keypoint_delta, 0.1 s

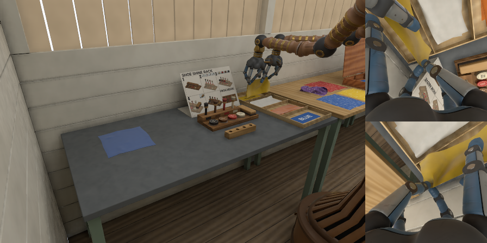R 661 478 1804, -7 99 12, -71 -14 69, 0, tips 0 3 175, 123 0 175, 1 22 175, -123 0 175. L 495 470 1683, -7 99 12, 77 13 -63, 0, tips 0 -4 177, 128 0 172, -1 -24 175, -35 0 179. Base. Camera 640, -1 42 91, 100 1 0

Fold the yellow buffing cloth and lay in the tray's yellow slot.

R499500499501500501501500501t500502498i506500495m500496498r494500495 L499500500503500497496499502t500496498i501500499m500506497r499500500 B500500500
